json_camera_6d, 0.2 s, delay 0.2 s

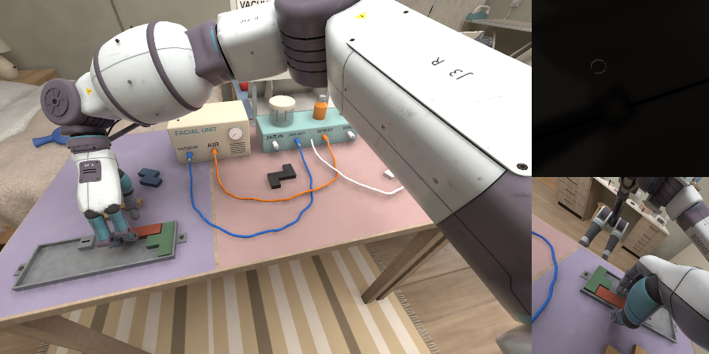R -298 104 464, 1 74 67, 22 65 -72, 38, tips 21 28 153, 30 86 155, 6 86 154. L -704 5 436, 2 72 69, -93 27 -25, 66, tips 21 -15 153, 30 -101 155, 5 -102 155. Camera 1234, 0 -73 -69
{"right": {"position": [-0.298, 0.104, 0.464], "rotation": [0.975, -0.154, 0.162, 0.224, 0.653, -0.724], "gripper": 0.038, "thumb": [0.021, 0.028, 0.153], "index": [0.030, 0.086, 0.155], "middle": [0.006, 0.086, 0.154]}, "left": {"position": [-0.704, 0.005, 0.436], "rotation": [0.367, 0.636, -0.679, -0.930, 0.269, -0.250], "gripper": 0.066, "thumb": [0.021, -0.015, 0.153], "index": [0.030, -0.101, 0.155], "middle": [0.005, -0.102, 0.155]}}

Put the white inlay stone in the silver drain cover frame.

{"right": {"position": [-0.271, 0.073, 0.449], "rotation": [0.925, -0.259, 0.280, 0.381, 0.614, -0.691], "gripper": 0.039, "thumb": [0.022, 0.028, 0.153], "index": [0.030, 0.087, 0.155], "middle": [0.006, 0.088, 0.154]}, "left": {"position": [-0.704, 0.005, 0.436], "rotation": [0.367, 0.636, -0.679, -0.930, 0.269, -0.250], "gripper": 0.066, "thumb": [0.021, -0.015, 0.153], "index": [0.030, -0.101, 0.155], "middle": [0.005, -0.102, 0.155]}}
